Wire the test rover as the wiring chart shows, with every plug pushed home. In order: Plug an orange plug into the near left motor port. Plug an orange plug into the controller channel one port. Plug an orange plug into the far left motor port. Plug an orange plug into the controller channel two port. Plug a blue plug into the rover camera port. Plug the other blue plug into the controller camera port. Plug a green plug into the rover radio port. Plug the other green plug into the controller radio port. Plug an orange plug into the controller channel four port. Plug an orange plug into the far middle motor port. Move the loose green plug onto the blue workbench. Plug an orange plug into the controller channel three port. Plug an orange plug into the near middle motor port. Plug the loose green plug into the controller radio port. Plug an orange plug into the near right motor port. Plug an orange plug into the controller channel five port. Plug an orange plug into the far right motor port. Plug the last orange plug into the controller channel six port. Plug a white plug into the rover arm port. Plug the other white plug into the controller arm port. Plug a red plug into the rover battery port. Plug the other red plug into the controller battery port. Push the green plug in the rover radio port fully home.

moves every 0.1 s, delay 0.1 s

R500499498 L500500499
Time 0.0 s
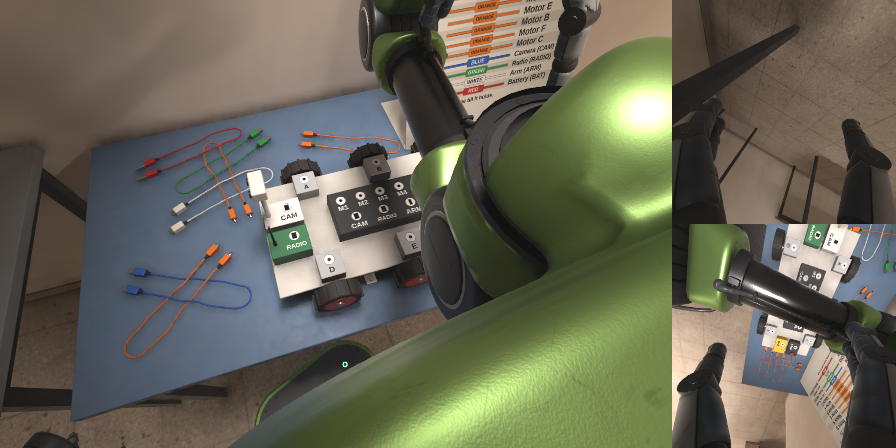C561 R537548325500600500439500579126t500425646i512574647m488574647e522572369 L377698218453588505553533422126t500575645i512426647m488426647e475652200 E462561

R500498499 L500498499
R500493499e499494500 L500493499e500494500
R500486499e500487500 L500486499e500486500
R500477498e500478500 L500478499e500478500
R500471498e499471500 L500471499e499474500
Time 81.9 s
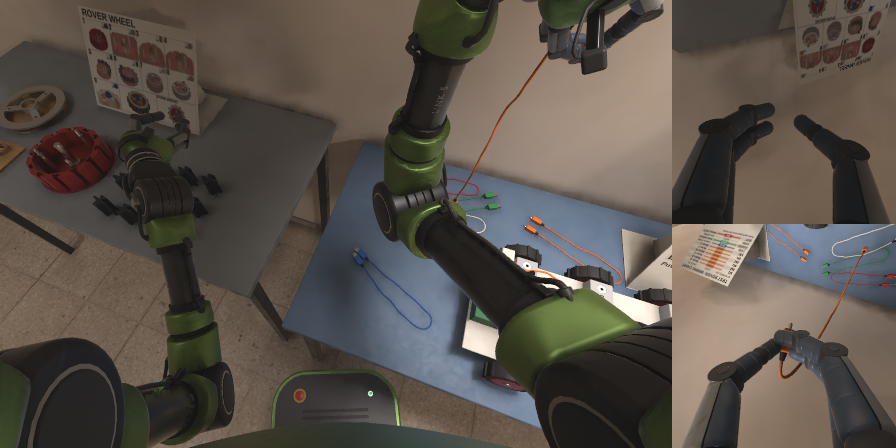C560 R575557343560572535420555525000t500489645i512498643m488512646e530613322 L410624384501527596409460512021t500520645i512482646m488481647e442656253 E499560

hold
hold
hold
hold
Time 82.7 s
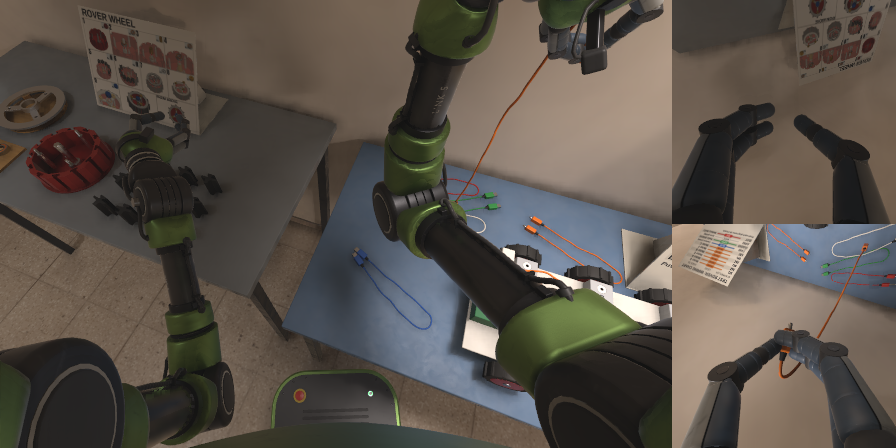C560 R575557343560572535420555525000t500489645i512498643m488512646e530613322 L410624384501527596409460512021t500520645i512482646m488481647e442656253 E499560

hold
hold
hold
hold
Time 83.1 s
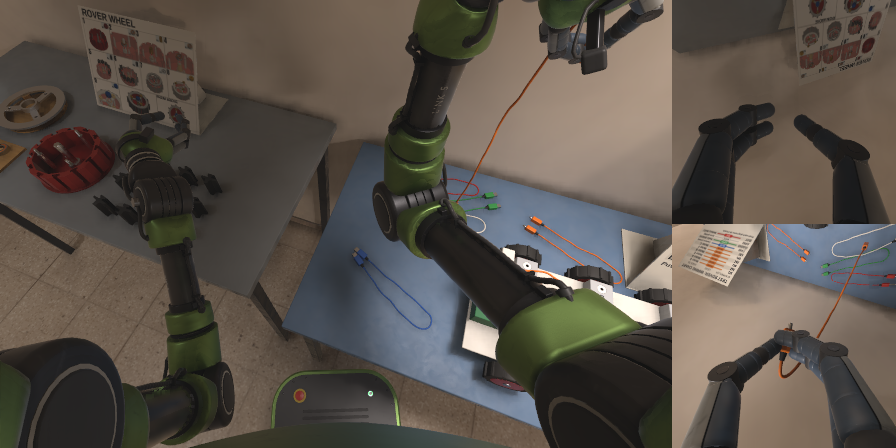C560 R575557343560572535420555525000t500489645i512498643m488512646e530613322 L410624384501527596409460512021t500520645i512482646m488481647e442656253 E499560

hold
hold
hold
hold
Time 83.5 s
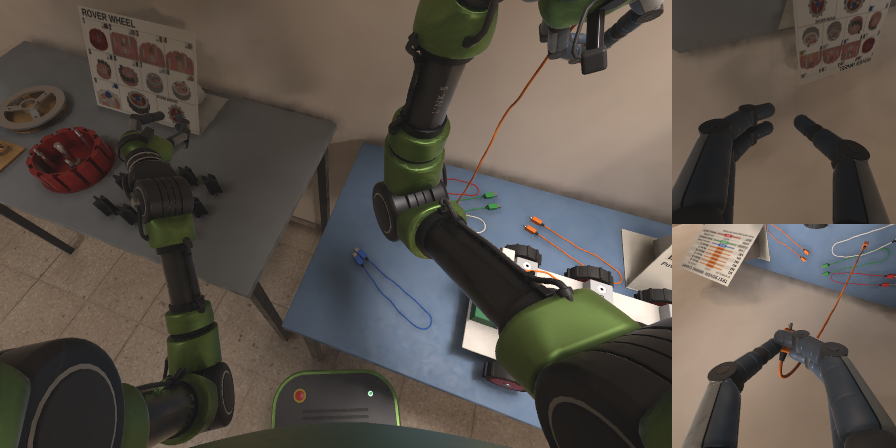C560 R575557343560572535420555525000t500489645i512498643m488512646e530613322 L410624384501527596409460512021t500520645i512482646m488481647e442656253 E499560

hold
hold
hold
hold
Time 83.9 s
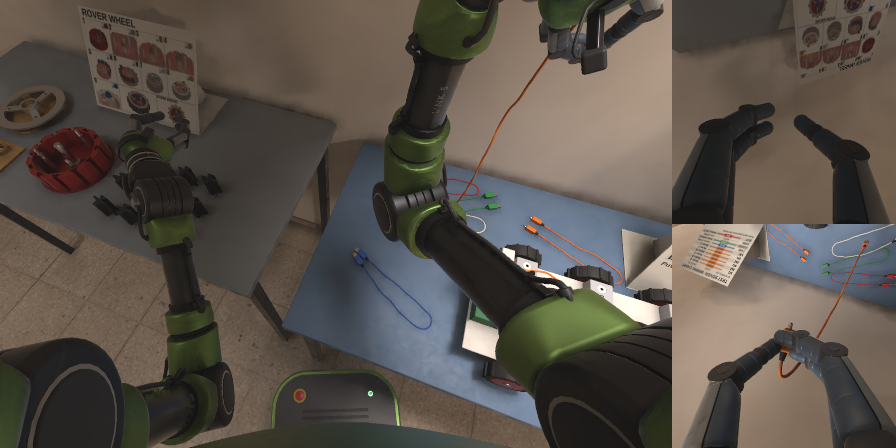C560 R575557343560572535420555525000t500489645i512498643m488512646e530613322 L410624384501527596409460512021t500520645i512482646m488481647e442656253 E499560

hold
R503498499500500501500
R506497499
R512495500500501502500
R517494501500502502500
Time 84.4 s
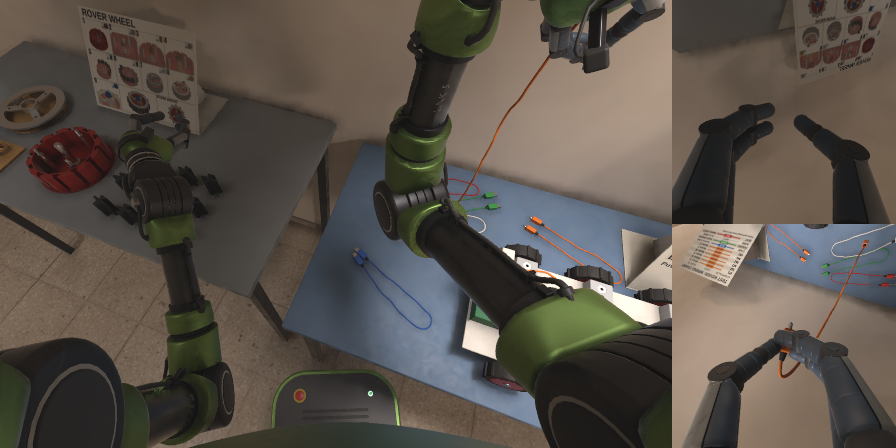C560 R576557343560572535420554525000t500489645i512498643m488512646e531612323 L410624384501527596409460512021t500520645i512482646m488481647e442656254 E499560

R523492502500503503500
R528490503501505504500
R535488504502507504500
R541486506503508504500
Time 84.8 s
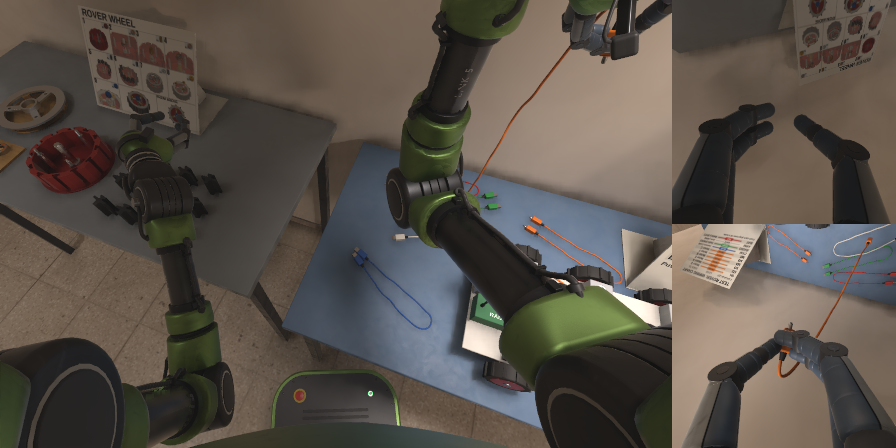C560 R583555345559574533419551528000t500489645i512498643m488512646e539607327 L410624384501527596409460512021t500520645i512482646m488481647e442656253 E499560

R548485506504509504500
R554484507505509504500t500510496i500499500
R560481508507510504500
R564479510508510503500
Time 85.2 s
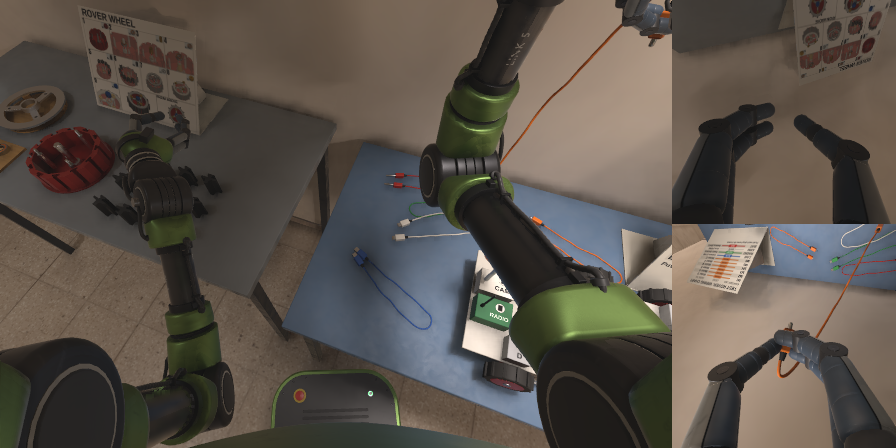C560 R598550347558576530420546538000t500489645i512498643m488512646e555601332 L410624384501527596409460512021t500520645i512482646m488481647e442656253 E499560

R570476513509510502500t500513494i500497498m500483492
R576474515510509501500t500516492i500496497m500481491
R583472516512507501500t500518491i500494496m500479490
R589471516514506500500t500520490i500493496m500476489
